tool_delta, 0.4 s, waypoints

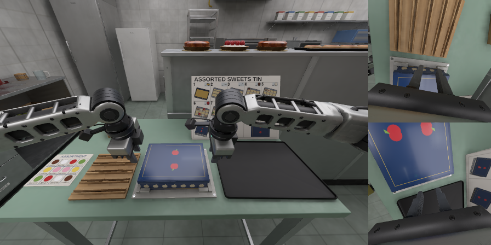R 100 326 312, 0 97 25, -1 -25 97, 32. L -164 323 310, 0 97 25, -1 -25 97, 32. Base. Camera 1268, 0 54 84, 100 0 0

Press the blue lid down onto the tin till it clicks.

R509495534501500500500 L492494535501500500500 B500500500
